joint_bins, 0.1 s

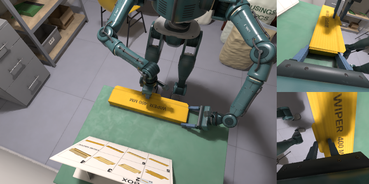R joints 69 14 -80 83 68 -93 -25, 471 -21 48, 1 -3 -100, 100 4 1, 33. L joints 86 36 -140 59 -164 -61 51, 523 197 16, 1 -87 -50, -100 -1 -1, 84. Torso joints 386. Base. Camera 906 110 871, -45 -20 -87, -34 94 -4

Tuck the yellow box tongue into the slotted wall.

127 131 126 137 119 132 134 78 128 128 128 128 128 128 128 192 128 128 128 128
